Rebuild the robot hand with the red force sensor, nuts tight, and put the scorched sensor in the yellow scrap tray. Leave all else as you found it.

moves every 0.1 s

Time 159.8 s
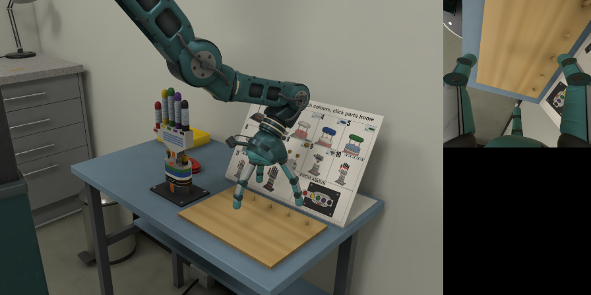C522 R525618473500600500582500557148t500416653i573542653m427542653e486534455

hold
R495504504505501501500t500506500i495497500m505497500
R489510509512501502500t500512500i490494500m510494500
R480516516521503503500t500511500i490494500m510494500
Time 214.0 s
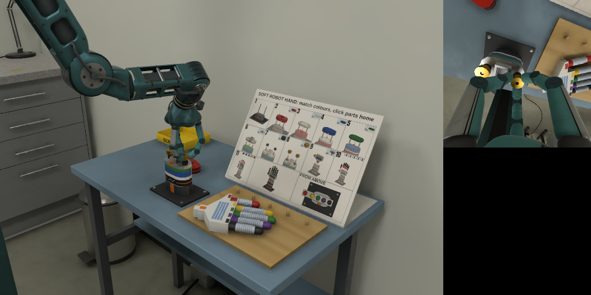C522 R473611519500600500553500415018t500483652i515508651m484509652e429542467

R501499499500440500500t500518490i479488486m523487485
R501499499500440500500t500520489i478487485m524486484
R502498500499441500500
R502498500499441500500
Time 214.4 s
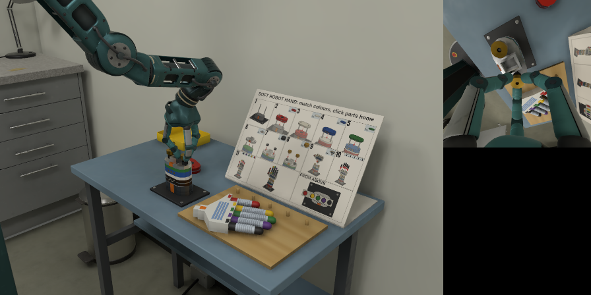C522 R472611519500600500600500494017t500483651i514508651m485509651e440534478

R502498500499440500500m524486484
R502498500499440500500
R502498500499440500500
R502498500500440500500
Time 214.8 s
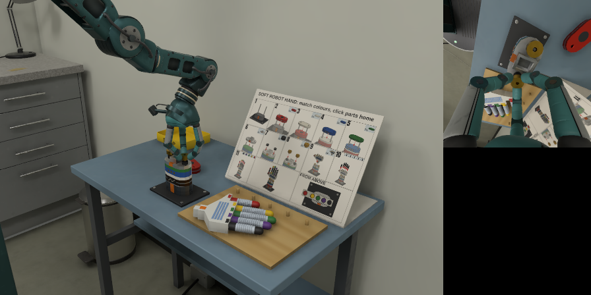C522 R472611519500600500571500571017t500483651i515508651m485509651e443526488

R502498501500441500500
R502498501500441499500
R502498501500440498500
R501498501500440498500
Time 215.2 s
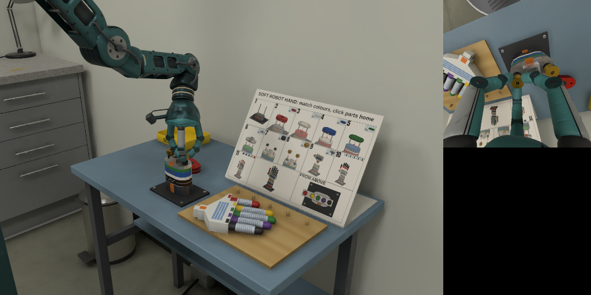C522 R473611519499600501494499600017t500483651i515508651m485509651e434531488

R501498501500440499500
R501498501500440499500
R501498501500441499500
R500498501500441499500
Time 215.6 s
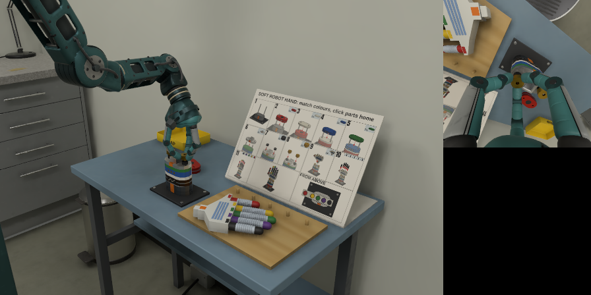C522 R473611519499600500421499562017t500483651i515508651m485509651e423540478

R500498501501441499500
R500498501501441499500
R500497500501442499500
R500497500501446499500
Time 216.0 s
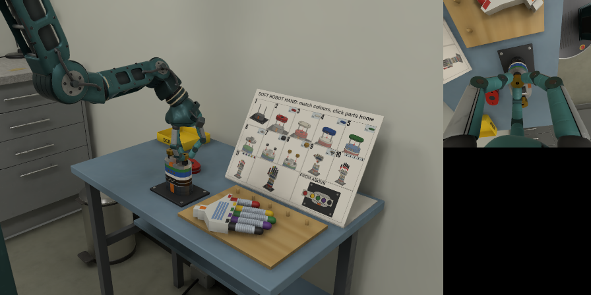C522 R473611519500600500401500483017t500483651i515508651m485509651e415546466

R500497500501450499500
R500499500500467499500
R500501500500485500500
Rt500518490i480488487m523486485
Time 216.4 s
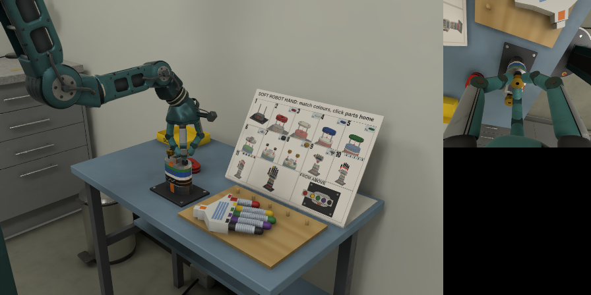C522 R473610519500600500416500446017t500483651i515508651m485509651e413547461

Rt500513494i485491492m517490491
hold
Rm517490490
R500498499
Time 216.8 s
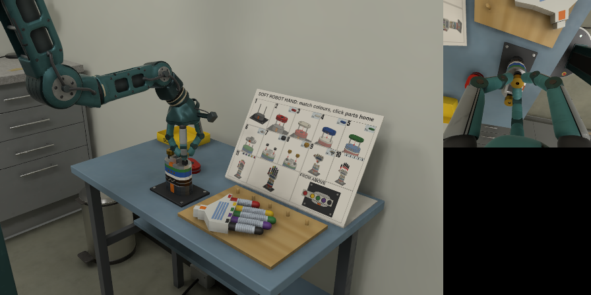C522 R473610519500600501416500446018t500483652i515509651m484509652e413547461

R500492499
R496487501500501500500
R486485505500505500500
R473487509500509500500
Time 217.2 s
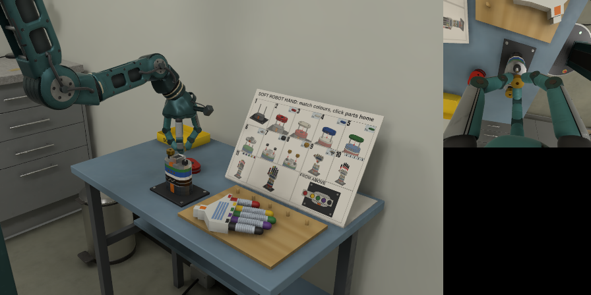C522 R469605520500600501413501450018t500483652i515509651m484509652e412547461

R459492513500512500500
R450497516499515500500t500515493i484491491m519489489
R448499517499516500500t500517491i481489488m521487486
R450504517500516501500t500518490i479488487m524486485
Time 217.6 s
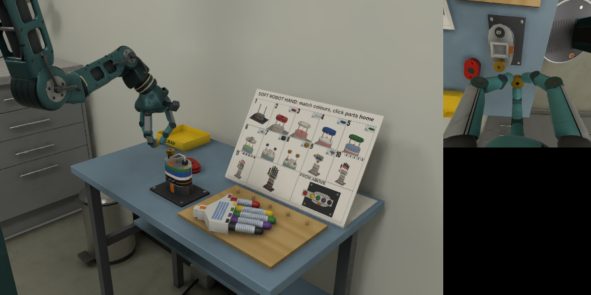C522 R449604526501600500405501469018t500483652i515508651m484509652e406548460

R454516515500515501500t500519489i478487485m525485483
R464529512500512501500
R479543507500507501500
R492551503
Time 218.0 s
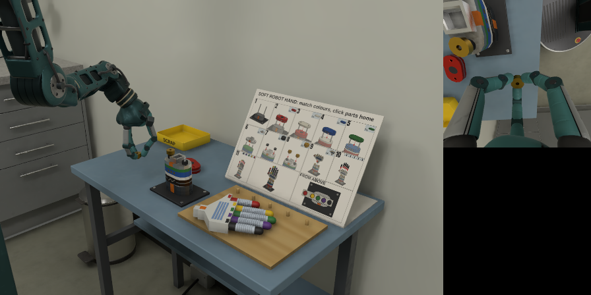C522 R437618530500600500401500483017t500484651i514508651m484509652e404547464

R499553501
R501548500
R501538500
R500527500
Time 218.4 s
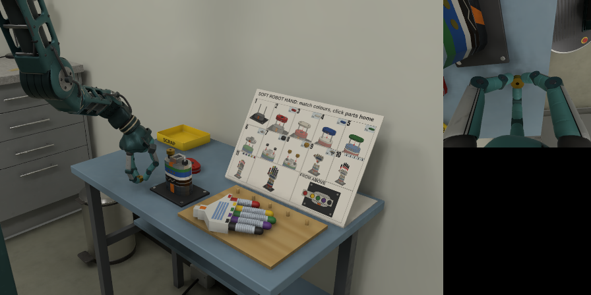C522 R437636530500600500401500483017t500484651i514508651m484509652e406546471

R499516500
R499509499
R500506500t500517491i480489488m524486485
R500505500t500513494i485492492m518489489
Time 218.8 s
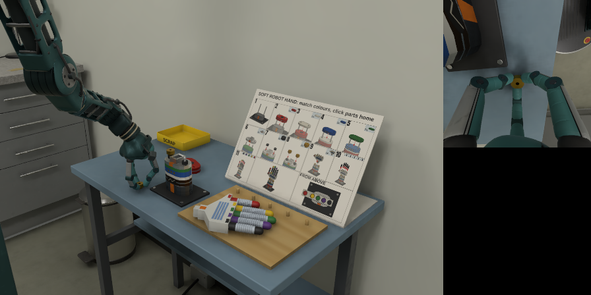C522 R436640530500600500401500483017t500484651i514508651m484509652e407545474

Ri485492492
Ri485492492
Ri485492492
Ri485492492
Rt500508496i491495495m511494494
Rt500501499i498499499m502499499
Rt500499500i501500500m499500500
Rt500499500i501501500m499501500
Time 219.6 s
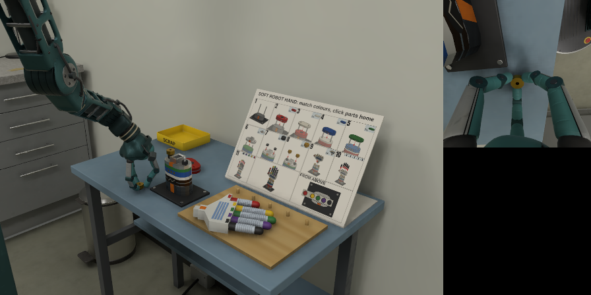C522 R436640530500600500401500483022t500481652i516509651m483510652e407544475

Rt500498500i502501500m499501500
Rt500498500i502501500m498501500
Rt500492500i507504500m494504500
Rt500491500i507504501m493504500
Ri506504501
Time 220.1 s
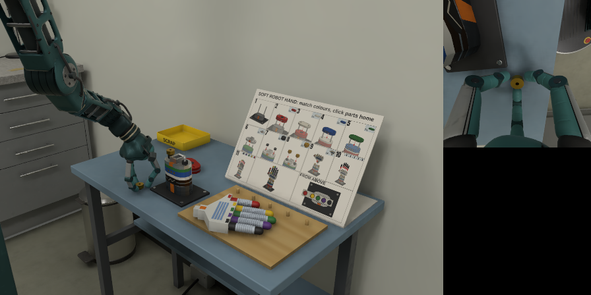C522 R436640530500600500401500483034t500474652i521512652m478513652e407544475

hold
hold
Ri501501500
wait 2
R501491500
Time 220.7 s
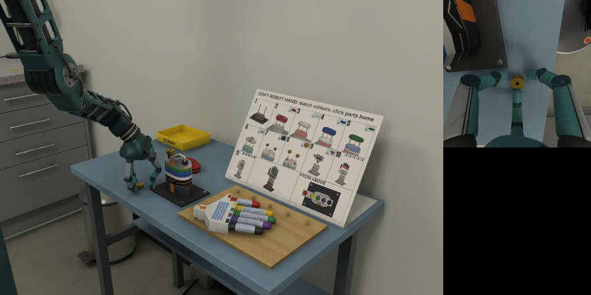C522 R436640530500600500401500483041t500471652i525514652m475515652e407544475

R501481500
R500466499
R500454500
R500447500500501500500
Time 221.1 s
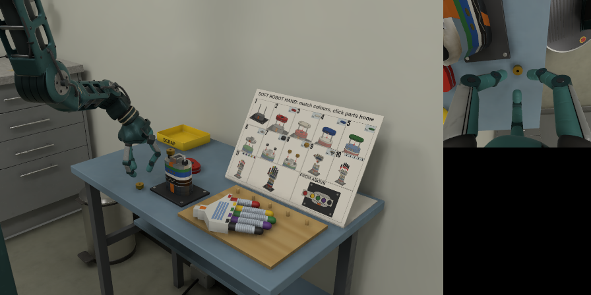C522 R437625531500600501401500483041t500471652i525514652m475515652e405547467

R502446500500503500500i499500500m501500500
R510452500500514500500t500504499i494497498m506497498
R520462500499527500500t500501500i499500500m501500500
R526476500499536501500t500505499i493496498m507496498
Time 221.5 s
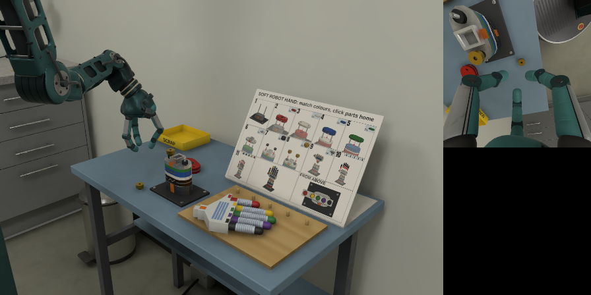C522 R442607530500600501400500509036t500473651i522513652m478513651e406547466

R529488500499539500500t500498501i502501501m498501501
R530495500499540500500t500498501
R530497500499540500500
R528499500500539500500
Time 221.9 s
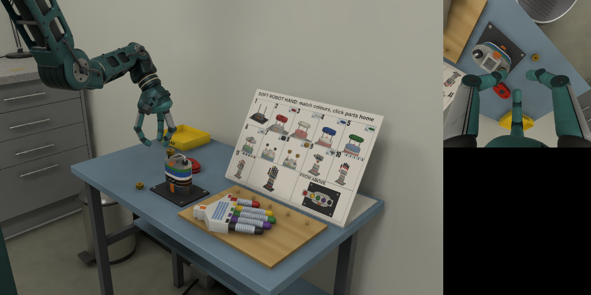C522 R454605530500600500421500561038t500472652i523514652m476514652e413542479

R526499500500536500500
R520499499499527500500
R513499500499517500500
R506500500500509500500
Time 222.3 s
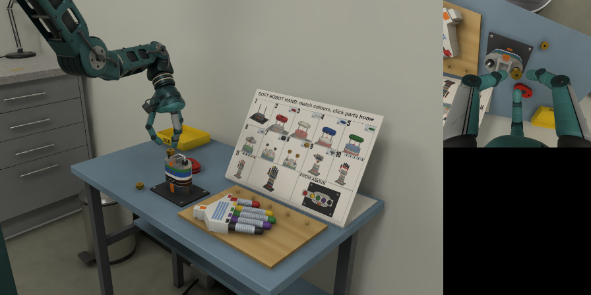C522 R461605530500600500446500584039t500472652i524514652m476514652e421537487

hold
R500500499500501500500
hold
hold
hold
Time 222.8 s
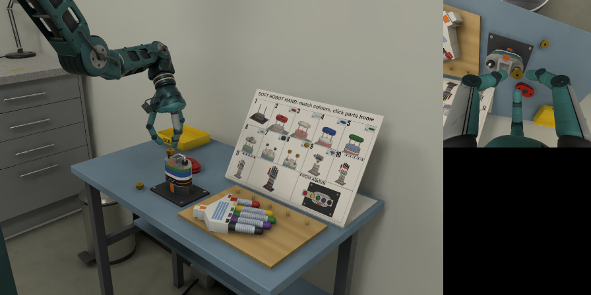C522 R461604530500600500449500586039t500472652i524514652m476514652e422536488

R500506500500513500500
R499512500500527500500
R500514500500538500500
R500513500500543500500
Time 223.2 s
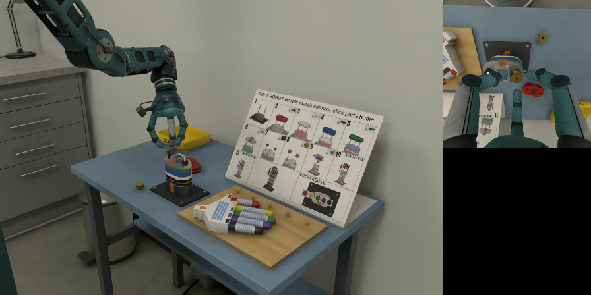C522 R461608530500600500479500598039t500472652i524514652m476514652e426532492

R501510500499541500500
R500506500499533500500t500503500i498499500m502499500
R500502499500519500500t500508500i493496500m507496500
R500500499t500504500i498499500m502499500
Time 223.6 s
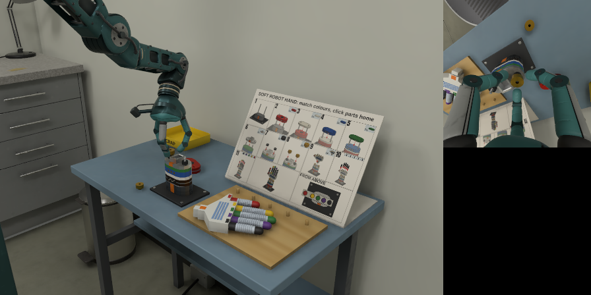C522 R461611530501600499525501597034t500475652i522513652m478513652e433526497

Rt500506498i492495497m508495497
Rt500502500i498499500m501499500
Rt500504501i497498501m503498501
Ri503501501
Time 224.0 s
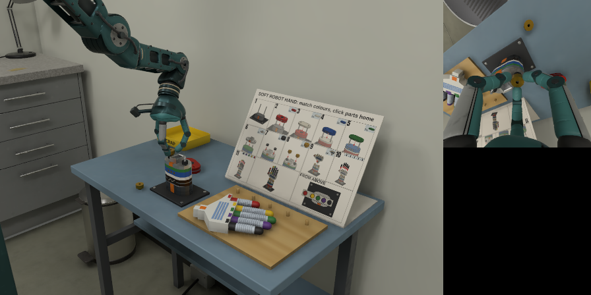C522 R461611530500600500525500597024t500480652i518510652m482510652e433526497

Rt500503500m503498500
Rt500506497i491495496m508496496
Rt500511494i484491492m513492492
Rt500508496i487493495m510494494
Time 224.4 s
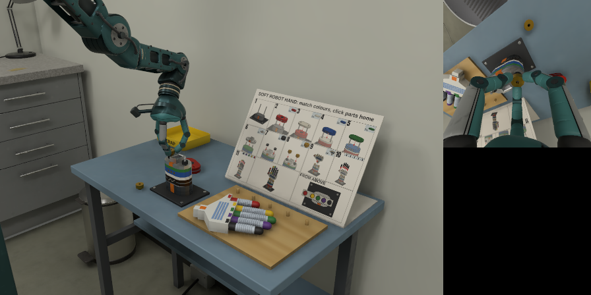C522 R461611530500600500525500597020t500482652i517510652m484509652e433526497

Rt500509495i486492493m513493493
Rt500511494i484491492m515491491
Rt500513493i483490490m516490490
Rt500512494i483490491
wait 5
R500499500500477500500
R500499500500453500500
